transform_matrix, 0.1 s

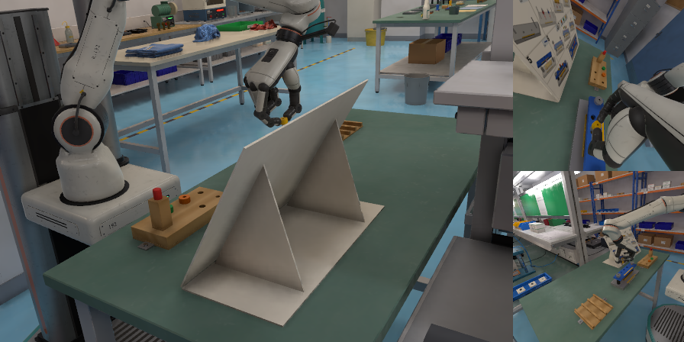R 440 298 124, 6 12 -99, -31 -94 -13, 4, tips 24 46 154, 26 81 156, 9 64 89, -14 61 79, -31 60 72. Base. Camera 1080 -646 465, -57 73 -37, 81 59 -7
matrix: 0.949 -0.310 0.055 0.440 -0.315 -0.941 0.124 0.298 0.013 -0.135 -0.991 0.124; gripper: 0.004; thumb: 0.024 0.046 0.154; index: 0.026 0.081 0.156; middle: 0.009 0.064 0.089; ring: -0.014 0.061 0.079; little: -0.031 0.060 0.072
base: 0.000 0.000 0.000

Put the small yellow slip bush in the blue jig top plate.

matrix: 0.941 -0.332 0.063 0.427 -0.337 -0.929 0.150 0.330 0.009 -0.162 -0.987 0.111; gripper: 0.000; thumb: 0.025 0.055 0.151; index: 0.028 0.072 0.152; ring: -0.014 0.062 0.080
